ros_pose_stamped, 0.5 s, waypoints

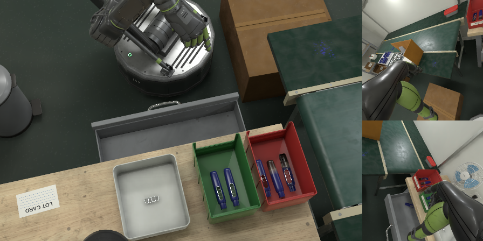R 412 -427 477, 0 0 -100, 100 -4 0, 70, tips 15 -11 123, 15 105 124, 6 44 74, -10 40 67, -22 39 60. L 361 -9 519, 0 0 -100, -100 0 0, 96, tips 15 12 123, 21 -106 124, 4 -106 125, -13 -107 122, -28 -104 102. Camera 780 -1058 1649, -20 32 -93, 85 53 0
right_pose: {position: {x: 0.4124, y: -0.4274, z: 0.4766}, orientation: {x: -0.720, y: -0.694, z: -0.002, w: 0.001}}
right_gripper: {position: 0.0701}
right_thumb: {thumb_x: 0.0152, thumb_y: -0.0109, thumb_z: 0.1233}
right_index: {index_x: 0.0155, index_y: 0.1050, index_z: 0.1240}
right_middle: {middle_x: 0.0057, middle_y: 0.0436, middle_z: 0.0742}
right_ring: {ring_x: -0.0097, ring_y: 0.0397, ring_z: 0.0665}
right_little: {little_x: -0.0215, little_y: 0.0388, little_z: 0.0601}
left_pose: {position: {x: 0.3610, y: -0.0091, z: 0.5188}, orientation: {x: 0.708, y: -0.706, z: -0.001, w: 0.001}}
left_gripper: {position: 0.0960}
left_thumb: {thumb_x: 0.0150, thumb_y: 0.0120, thumb_z: 0.1231}
left_index: {index_x: 0.0211, index_y: -0.1056, index_z: 0.1242}
left_middle: {middle_x: 0.0040, middle_y: -0.1062, middle_z: 0.1253}
left_ring: {ring_x: -0.0126, ring_y: -0.1069, ring_z: 0.1215}
left_little: {little_x: -0.0282, little_y: -0.1044, little_z: 0.1022}

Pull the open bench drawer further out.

right_pose: {position: {x: 0.4470, y: -0.4563, z: 0.3728}, orientation: {x: -0.850, y: -0.523, z: -0.060, w: 0.000}}
right_gripper: {position: 0.0546}
right_thumb: {thumb_x: 0.0153, thumb_y: -0.0022, thumb_z: 0.1244}
right_index: {index_x: 0.0155, index_y: 0.0955, index_z: 0.1252}
right_middle: {middle_x: 0.0068, middle_y: 0.0436, middle_z: 0.0742}
right_ring: {ring_x: -0.0097, ring_y: 0.0407, ring_z: 0.0664}
right_little: {little_x: -0.0205, little_y: 0.0388, little_z: 0.0600}
left_pose: {position: {x: 0.3604, y: -0.0102, z: 0.5190}, orientation: {x: 0.708, y: -0.706, z: 0.000, w: 0.000}}
